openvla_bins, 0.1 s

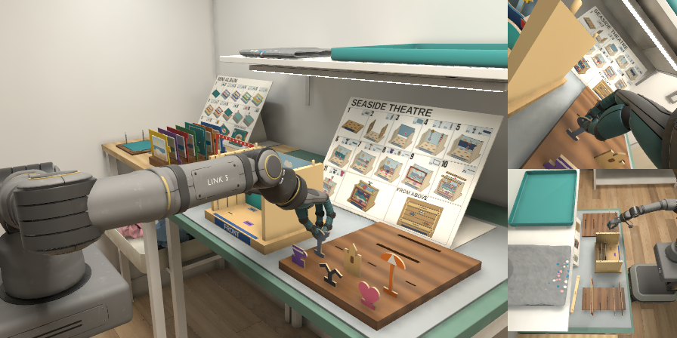R 122 120 855, 21 88 42, 78 -41 47, 0, tips 13 37 102, 18 47 106, 3 48 105. Base. Camera 445, -2 -96 -29

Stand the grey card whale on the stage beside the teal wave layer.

128 125 127 128 128 128 0 128 128 128 128 128 128 128 128 128 128 128 128
